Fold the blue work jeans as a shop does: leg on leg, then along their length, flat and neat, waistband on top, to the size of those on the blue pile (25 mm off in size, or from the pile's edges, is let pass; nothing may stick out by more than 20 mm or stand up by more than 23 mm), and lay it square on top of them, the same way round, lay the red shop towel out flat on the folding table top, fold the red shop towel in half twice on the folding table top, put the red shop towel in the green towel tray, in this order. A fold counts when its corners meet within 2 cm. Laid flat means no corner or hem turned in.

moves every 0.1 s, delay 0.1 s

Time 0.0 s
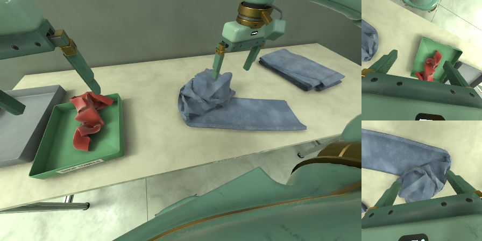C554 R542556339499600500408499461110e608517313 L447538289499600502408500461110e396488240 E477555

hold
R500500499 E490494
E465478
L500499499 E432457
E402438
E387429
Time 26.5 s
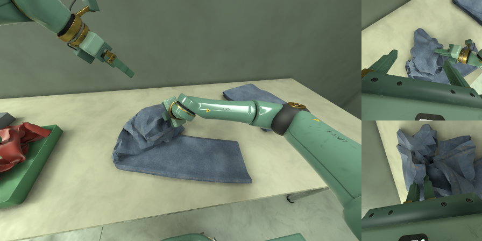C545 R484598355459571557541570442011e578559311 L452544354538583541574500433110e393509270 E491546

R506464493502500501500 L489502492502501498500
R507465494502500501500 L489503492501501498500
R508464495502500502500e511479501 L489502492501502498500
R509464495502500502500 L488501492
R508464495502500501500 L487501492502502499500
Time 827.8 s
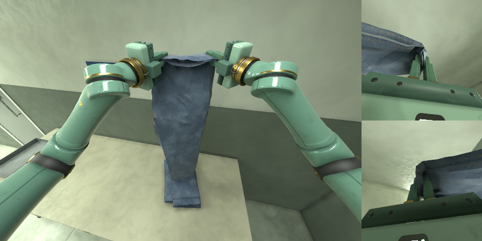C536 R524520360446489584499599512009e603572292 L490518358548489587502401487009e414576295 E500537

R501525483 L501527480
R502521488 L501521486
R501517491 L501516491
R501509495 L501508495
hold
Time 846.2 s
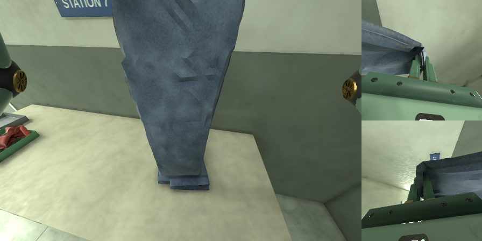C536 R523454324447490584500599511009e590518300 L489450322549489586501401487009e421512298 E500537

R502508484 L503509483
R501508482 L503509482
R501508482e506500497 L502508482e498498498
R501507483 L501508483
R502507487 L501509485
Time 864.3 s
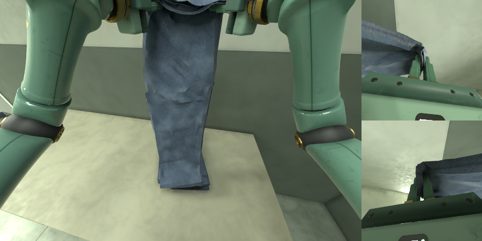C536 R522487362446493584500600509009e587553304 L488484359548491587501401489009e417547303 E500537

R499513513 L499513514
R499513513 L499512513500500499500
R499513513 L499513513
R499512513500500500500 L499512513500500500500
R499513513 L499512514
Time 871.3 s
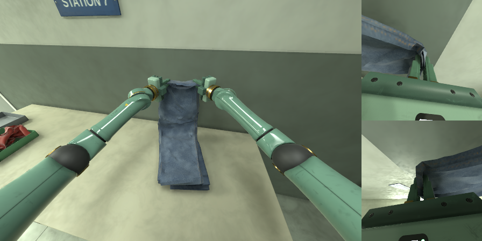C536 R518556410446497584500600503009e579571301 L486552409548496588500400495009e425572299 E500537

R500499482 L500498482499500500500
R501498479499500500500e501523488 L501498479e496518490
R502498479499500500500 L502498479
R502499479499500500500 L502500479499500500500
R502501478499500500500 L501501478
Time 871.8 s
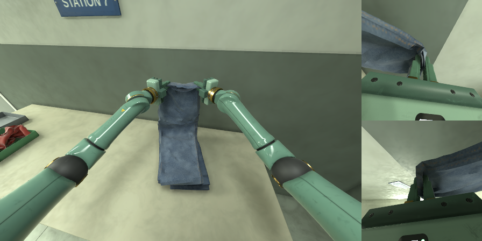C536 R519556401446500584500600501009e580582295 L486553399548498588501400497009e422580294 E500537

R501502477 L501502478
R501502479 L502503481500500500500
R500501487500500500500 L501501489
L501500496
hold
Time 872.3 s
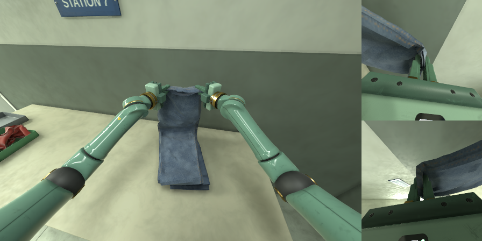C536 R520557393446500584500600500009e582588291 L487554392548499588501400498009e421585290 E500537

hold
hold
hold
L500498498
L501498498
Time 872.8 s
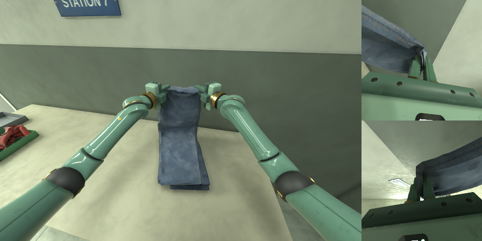C536 R520557393446500584500600500009e582588291 L487554392548499588501400498009e421585290 E500537

hold
hold
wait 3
R500502493499500500500 L500501492499500499500
R500506486 L501504485
R501509483499500500500 L501508482499500500500
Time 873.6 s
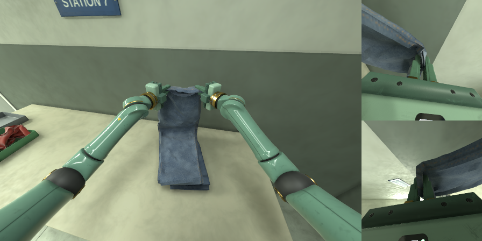C536 R520558391446501584500600499009e583590289 L487554389548499588500400499009e421587288 E500537

R501511484499500500500 L501511483499500500500
R501514486498500500500 L501514485498500500500
R501516487 L501516487
R501517487499500500500e501512487 L500516488499500500500
R501517488499500500500 L500517488
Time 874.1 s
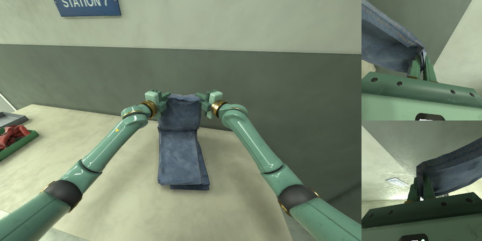C536 R520565384446503584500600496009e584596282 L488562382548502588500400502009e419594283 E500537

R500518488498500500500 L501518487499500500500
R500518487 L501519487498500499500
R501518487499499500500 L501518487
R502518487499499500500 L501518487499500500500
R502517487498500500500 L501517487498500500500
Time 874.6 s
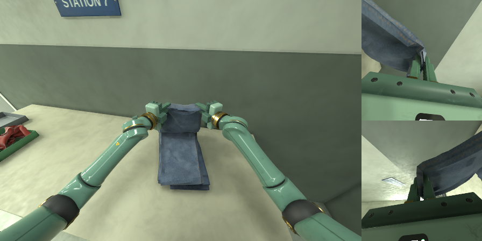C536 R521575377446506584500600493009e587602275 L488572376548504588500400504009e419600275 E500537

R502515486498500499500e499510485 L501516487e502511486
R501515486498500499500 L500516487498500500500
R501516486498500500500 L501516487
R501516486 L501516487498500500500
R500515486498500500500 L501515487
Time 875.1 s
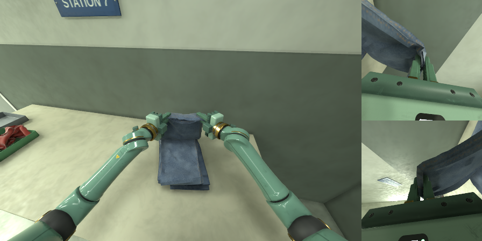C536 R522585370446509584501599490009e587607267 L489581369547507588500400508009e419605268 E500537

R500515486498500500500 L501515486498500500500
R500515486498500500500 L501515486498500500500
R501516487498500500500 L501515487498500500500
R501516487498500500500 L501515487498500499500
R501515487498500500500 L502517487498500499500
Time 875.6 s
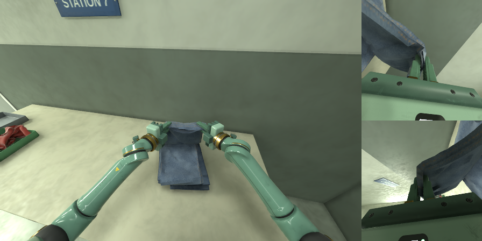C536 R522593363446512584501599486009e588610259 L489590362547510587499401511009e419610260 E500537

R501514487 L502517487498500500500
R501516487498500500500 L501517487498500500500
R500517486 L501516487498501500500
R500517486498500500500 L501516487498500500500
R501516486498500499500 L501516487498500500500
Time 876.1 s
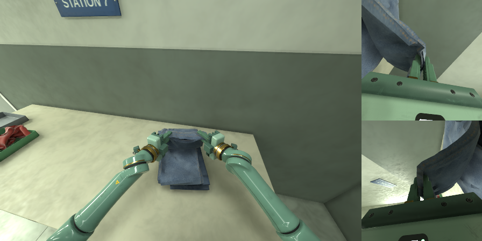C536 R523602356447515583501599483009e589613251 L490599356548513587499401515008e419613253 E500537

R502516486497499500500 L501515487498500499500
R502516487497499500500 L501516487497500500500
R501515487497500500500 L501516487497500500500
R499516486 L500517487497500500500
R499516486498500500500 L500517488
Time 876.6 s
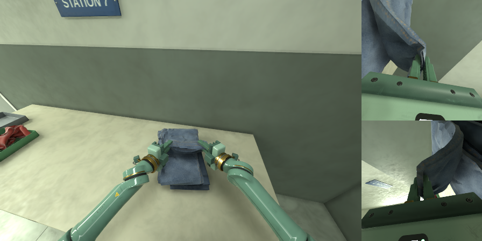C536 R523610349446519582502598478009e591614244 L490608349548517586499402520008e420615245 E500537

R500516488497500499500 L501517488498500500500
R501517489497500499500e498503487 L502516488497500500500
R500516489497500500500 L502515488497500499500
R500510492 L501509492
hold
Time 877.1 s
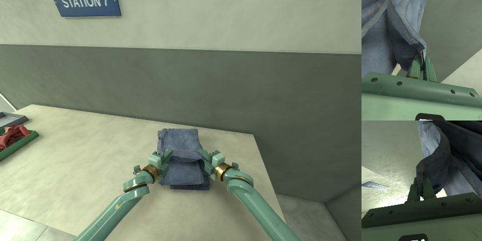C536 R523619343446523581502596474009e590615238 L491616343548520585498403524008e421616239 E500537

hold
hold
hold
R500500500
R500500501 L499500501
hold
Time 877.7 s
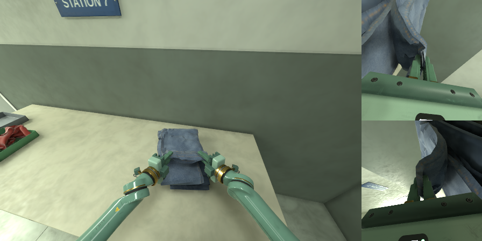C536 R524620343446523581502596474009e590615238 L491616343548520585498403524008e421616239 E500537

hold
hold
R501503495 L500503494499500501500
R501506491 L500507489
R501507490 L499509487
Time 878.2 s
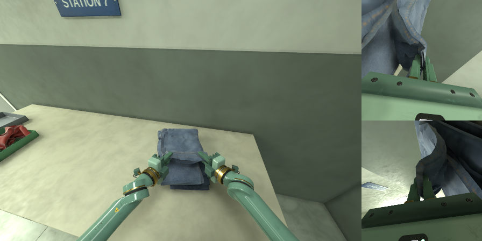C536 R524621341446524581502596473009e591615236 L491618341548521585499403525008e420616237 E500537

R501508491499500500500 L499509488499500500500
R501509492 L499509489e502502487
R501510492 L500509490
R501510491 L501509490499500500500
R501509491 L501510490
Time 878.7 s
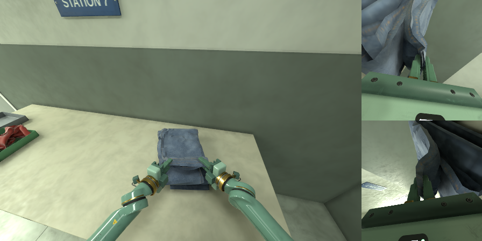C536 R524626337446524581502596473009e591615231 L491623335548523585499404526008e421617230 E500537

R500510491499500500500 L500509490
R500510492 L499510491
R501510493 L500510491
R501510493 L500511491
R501510493 L500512492
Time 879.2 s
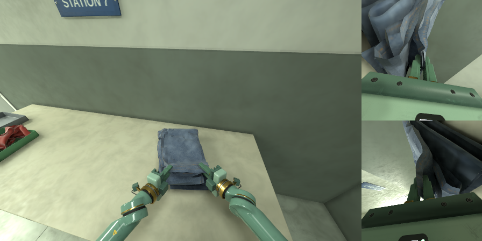C536 R525631333446525581502596472009e592615228 L491628330548523585499404527008e422617225 E500537

R501509493 L500512493
R500506496 L499507495
R500502498
hold
L500500500
R500499501500500500507 L500500500500500500507
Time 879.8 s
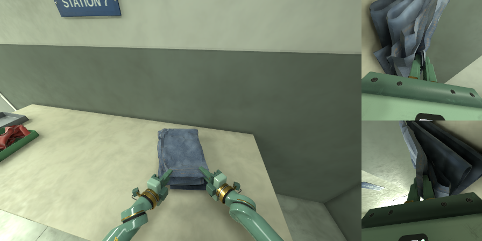C536 R525634331446525581502596472009e592614226 L491632328548523585499404527008e423617222 E500537

R500498501 L500498500
R500497501500500500512 L500497501500500500506
R500497502 L500496502
R500497502 L500496502
L500497501
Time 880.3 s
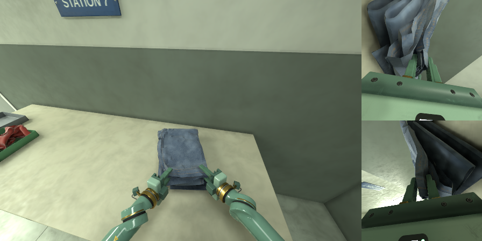C536 R525633332446525581502596472022e592614227 L491631329548523585499404527022e423617223 E500537

hold
R499499499
R500499499
R502499497 L499500497
R504500495 L497500494
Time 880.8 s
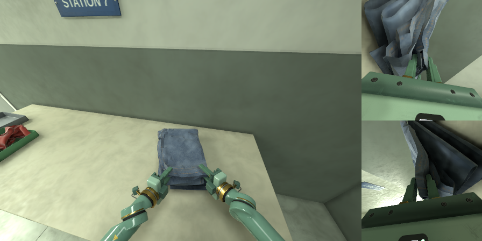C536 R525632332446525581502596472022e592614226 L491630329548523585499404527022e423617223 E500537

R504500493 L496499492
R505499493 L495499492
R506499491 L494499490
R507499489 L494499488
R508499488 L493499487
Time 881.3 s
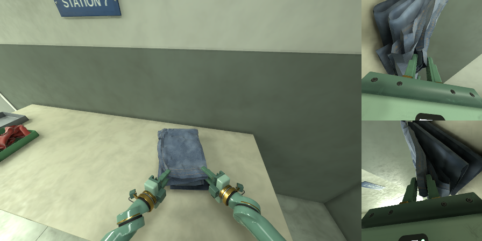C536 R528632327446525581502596472022e596613222 L488630324548523585499404527022e420616217 E500537

R508499488 L493500488
R507500488 L493500488
R507500488 L493500487
R508499487 L493499487
R509498487 L494498487
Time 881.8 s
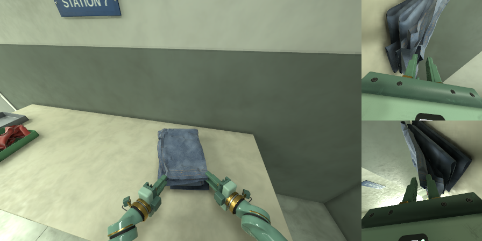C536 R532632321446525581502596472022e600609216 L485630318548523585499404527022e417613211 E500537

R508497486 L494497487
R508495485 L493496486
R509494485 L492495486
R509494486 L492493486
R509493488 L493491487
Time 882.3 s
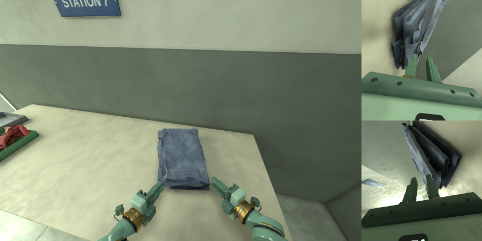C536 R537630314446525581502596472022e605605209 L481628310548523585499404527022e414610203 E500537

R507492490 L494491490
R503494494 L497494494
R501498498
hold
hold
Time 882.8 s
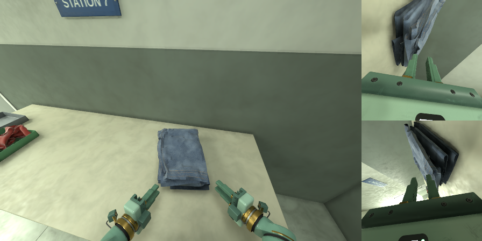C536 R539627310446525581502596472022e607602206 L479625307548523585499404527022e412608200 E500537

L504497508500500500494
L509494515500500500488
L511494518
L511494517500500500497
L511495516
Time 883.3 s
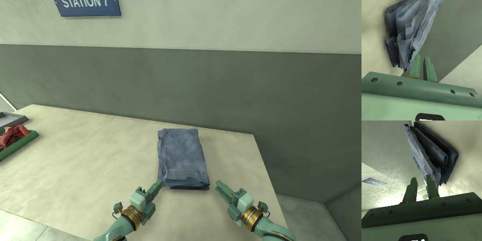C536 R539628310446525581502596472022e606602206 L483623313548523585499404527003e414612208 E500537

L512496517500501500495
L513498517
L512499518
L514500519
L515501520
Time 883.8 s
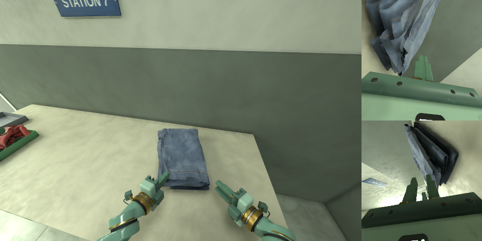C536 R539627310446525581502596472022e606602206 L490622323548523585499404526000e419616220 E500537

L513504517
L509506512
L505511506
L503517501
L501515499
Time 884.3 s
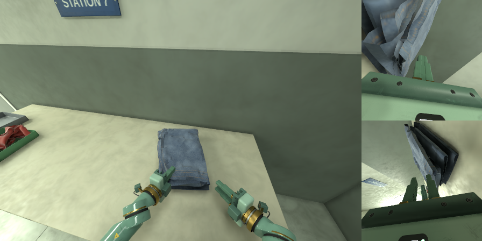C536 R539628310446525581502596472022e606602206 L494627329548523584499404526000e424618224 E500537

L500510499
L499508499
L499508499
L499507500
L500506500
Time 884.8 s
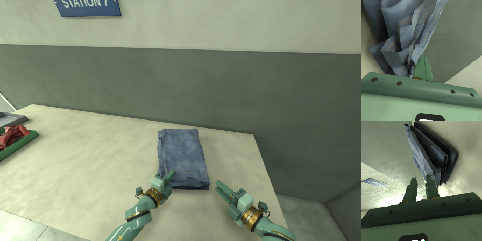C536 R539627310446525581502596472022e606602206 L494632329548523584499404527000e425618223 E500537

L499507500
L499507500
hold
hold
hold
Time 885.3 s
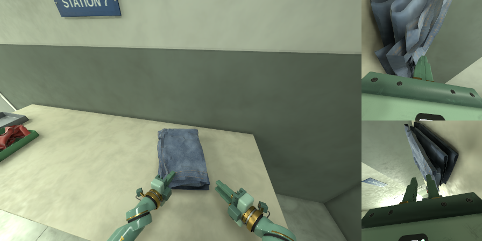C536 R539628310446525581502596472022e606602206 L494634329549523584499404526000e426618223 E500537

L500502500
L500503500
L500504500
L500504500
L499504500
L499505500
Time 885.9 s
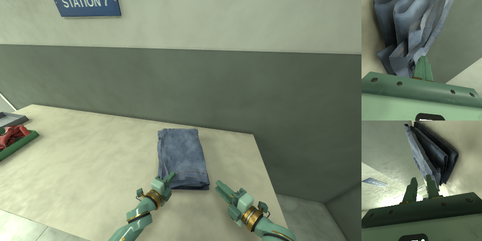C536 R539627310446525581502596472022e606602206 L494636329549522584499404526000e427618223 E500537

hold
hold
hold
R505488508 L499488500499499501500
R509476516 L498474499
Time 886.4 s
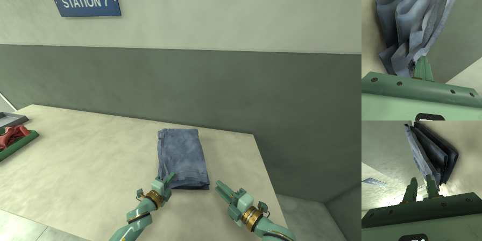C536 R540626311446525581502596472022e607602207 L494634329548523585499404526000e426618223 E500537

R510473520e511498517 L498466500499499500500e492498504
R509476520 L498466502499500500500
R507480521 L496469503500503501500
R505481524 L495473504501506502500
R505483525 L495476507502507502500
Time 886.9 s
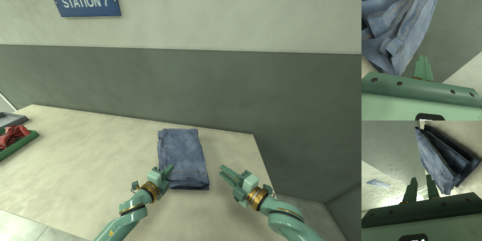C536 R544614323446525581502596472022e612601218 L492618329550524583502404527000e418616229 E500537

R506483526 L495477510502507502500
R508483526 L494477513502507502500
R509483527 L493477515501508501500
R509484527e507493528 L492477517501508501500
R508485528 L491477520501507502500
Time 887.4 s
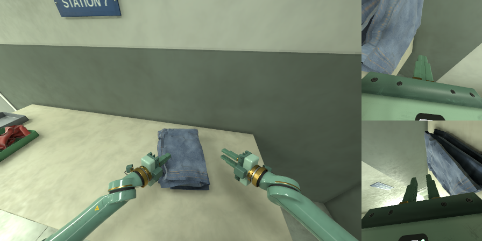C536 R548605337446525581502596472022e617599233 L489606336560524576508403524000e403607246 E500537

R508486529 L490479523502507502500
R508487531 L489481527502508502500
R508490531 L488483530501508502500
R508492532e502490528 L488484532501507502500
R509493534 L487484534501507502500
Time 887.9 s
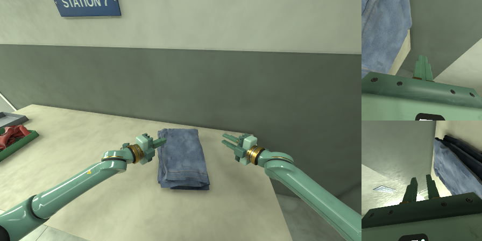C536 R552599354446525581502596472022e619593249 L483596351569524568515403520000e392589265 E500537

R508494535 L487485535501508502500
R507496528 L487488530501506501500e491454528
R504498518 L490493520501503501500
R503499511 L495497512501503501500
R503499510 L497496511501503501500
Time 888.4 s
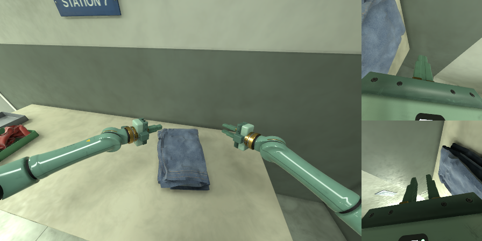C536 R555597367446525581502596472022e619588260 L478592364575524562518403516000e387567279 E500537

R503499512 L494497514
R503499512 L492497514500501501500
R502499507 L493498508
hold
hold
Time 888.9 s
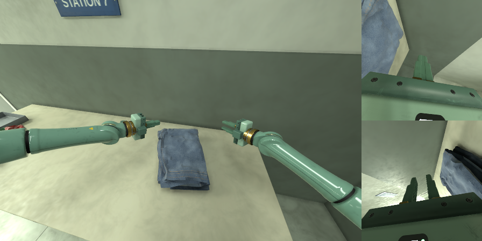C536 R556597372446525581502596472022e619586264 L475590369575524561519403515000e389549286 E500537

hold
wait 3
L501500499
hold
L501499500
hold
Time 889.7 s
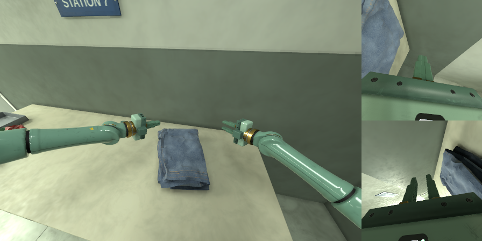C536 R556597372446525581502596472022e619586264 L475591369575525561519403515000e390549286 E500537

hold
R499502499 L500503500
R498508500e502503503 L501510500500501500500e499515499
R498516500e506507505 L500517500e496530498
R500523501e508511505 L499524501499500500500e494538497
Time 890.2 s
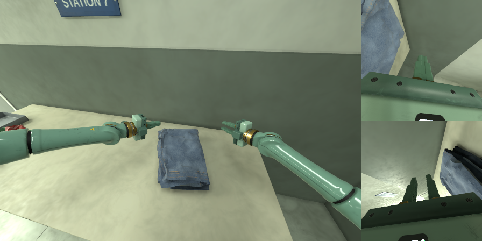C536 R555598371446525581502596472022e620586264 L476592369576525560520403515000e389554286 E500537

R500527500e507513505 L499527501e496537498
R500525499e506515504 L500526500e497533499
R500522499e505516503 L500523499e497530500
R500521500499500500500e504517503 L500520499e496527500
R500519500e504517503 L500519500e496525501
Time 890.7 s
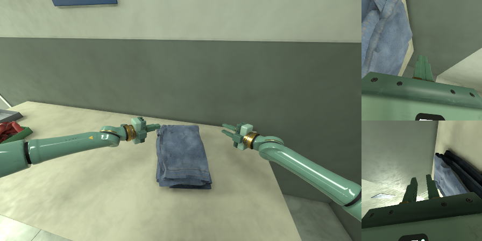C536 R555600367446525581502596472022e622582262 L475594365576525560520403516000e387559281 E500537

R500519499e504518503 L500520499e496525501
R500520499e504518503 L500520499e496526501
R500519500e505517503 L500518500e496525501
R500514500501500500500e506515503 L500514499e495521502
R500507499e506509503 L500507499501500500500e495514501
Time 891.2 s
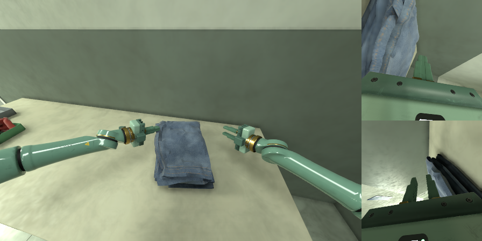C536 R555599363447526581502596471022e625580259 L475593361576525560520403516000e385561278 E500537

R500500499 L500500499
hold
hold
R500501499
hold
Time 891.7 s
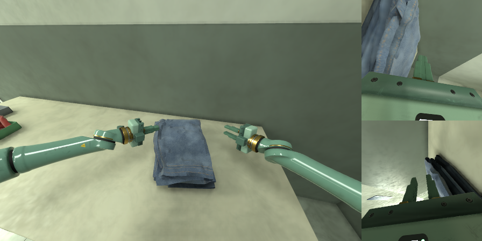C536 R555596361446525581502596472022e626577258 L475590359576525560520403515000e384559276 E500537

R500500499500500500517 L502500503500502500500
L504501510500507500500
R500500500500500500531 L505501517500510500500e517476523
L504500519500511500500
R500500500500500500517 L504498518500510500500
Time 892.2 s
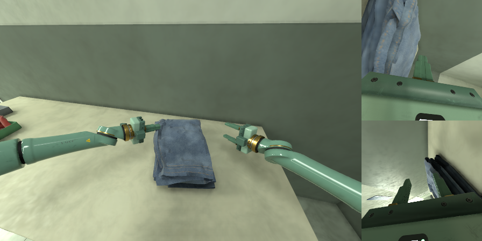C536 R555597361446525581502596472057e626577258 L477591364582524552521403513000e391551284 E500537

L504498518500510500500
R500499499500500500518 L505498519500511500500
L505499518500511500500
R500500499500500500518 L504500517500511500500
L504501517501511500500
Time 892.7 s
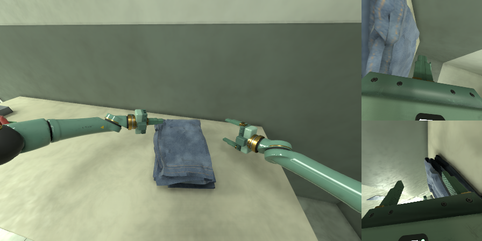C536 R555597361447525581502596472106e626577258 L479590374591524535522403509000e405549295 E500537

L504500513500508500500
L502500506
hold
hold
hold
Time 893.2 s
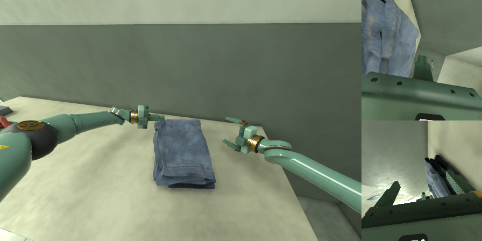C536 R555597361447525581502596472110e626578258 L480591379594524526523403506000e414551299 E500537

hold
L500503504501496500500
L500506507501493500500
L501509508500491500500
L501509507500490500500
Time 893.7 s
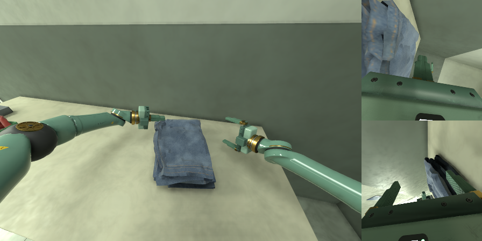C536 R555597361447525581502596472110e626578258 L480592381592524532523403507000e413552298 E500537

L500508507500490500500
L500507507500491500500
L500508506500492500500
L500509504500494500500
L499509502
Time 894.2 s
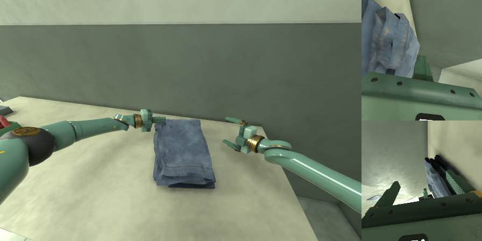C536 R555597361447525581502596472110e626578258 L481597385585524546521403511000e411556297 E500537

L500509500500499500500
L500509500e505504501
L500509500
L500509500
L500510500
